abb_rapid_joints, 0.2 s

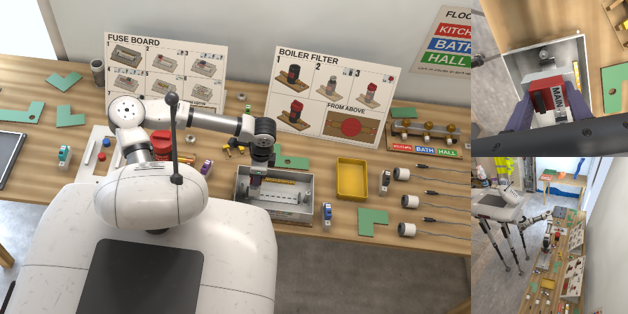R joints -36 107 92 124 77 79 3, 594 -179 987, 0 0 -100, 100 1 0, 44. Torso joints 687. Base. Camera -193 -144 2237, 56 3 -83, 12 -99 5
MoveAbsJ [-35.9,106.8,92.0,124.2,76.9,79.1,2.9], vmax, fine, tool0;
g_MoveTo 43.9;
Set_torso [686.9];
Set_base [0.0,0.0,0.0];

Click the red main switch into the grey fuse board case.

MoveAbsJ [-35.3,105.1,95.3,124.6,80.2,77.1,2.4], vmax, fine, tool0;
g_MoveTo 34.0;
Set_base [-0.2,-0.1,0.0];
